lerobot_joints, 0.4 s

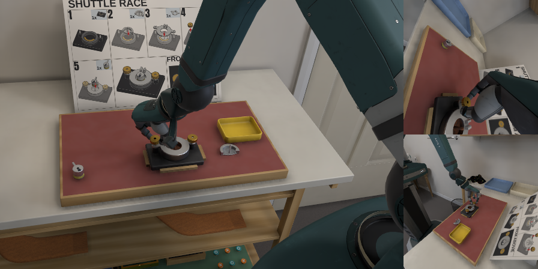R joints -5 47 113 -21 -31, 614 43 83, 17 -30 -94, 87 49 0, 9, tips 15 29 124, 16 62 125, 7 45 64. Torso joints 716. Base. Camera -46 398 689, 63 -47 -62, -53 -84 9
{"j1.pos": -4.9, "j2.pos": 46.8, "j3.pos": 113.2, "j4.pos": -21.3, "j5.pos": -31.1, "grip.pos": 9, "thumb_x.pos": 14.8, "thumb_y.pos": 29.4, "thumb_z.pos": 124.1, "index_x.pos": 15.7, "index_y.pos": 61.9, "index_z.pos": 125.3, "middle_x.pos": 6.9, "middle_y.pos": 44.7, "middle_z.pos": 63.6, "t1.pos": 716.2, "forward.pos": 0.0, "left.pos": 0.0, "turn_left.pos": 0.0}

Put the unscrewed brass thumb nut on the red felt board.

{"j1.pos": -5.0, "j2.pos": 45.4, "j3.pos": 113.8, "j4.pos": -20.6, "j5.pos": -31.1, "grip.pos": 0, "thumb_x.pos": 17.6, "thumb_y.pos": 41.4, "thumb_z.pos": 121.1, "index_x.pos": 17.5, "index_y.pos": 49.8, "index_z.pos": 121.5, "middle_x.pos": 6.9, "middle_y.pos": 44.7, "middle_z.pos": 63.6, "t1.pos": 716.3, "forward.pos": 0.1, "left.pos": 0.0, "turn_left.pos": 0.0}
